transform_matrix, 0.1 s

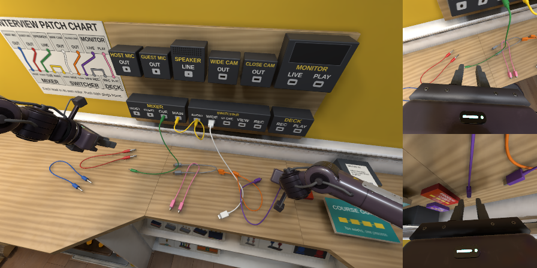R 492 -349 48, 54 -33 -77, 52 85 0, 28. L 550 293 227, 47 -32 -82, -57 -82 0, 28. Base. Head -2 44. Camera 137 -3 656, 72 -3 -70, -4 -100 0
right matrix: -0.659 0.523 0.540 0.492 0.402 0.852 -0.335 -0.349 -0.636 -0.003 -0.772 0.048; gripper: 0.028
left matrix: 0.675 -0.569 0.470 0.550 -0.467 -0.823 -0.325 0.293 0.571 0.000 -0.821 0.227; gripper: 0.028
base: 0.000 0.000 0.000
head: -0.042 0.768

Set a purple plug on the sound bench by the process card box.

right matrix: -0.647 0.538 0.540 0.493 0.413 0.843 -0.345 -0.350 -0.641 0.000 -0.768 0.043; gripper: 0.031
left matrix: 0.675 -0.569 0.470 0.550 -0.466 -0.822 -0.325 0.293 0.571 0.001 -0.821 0.227
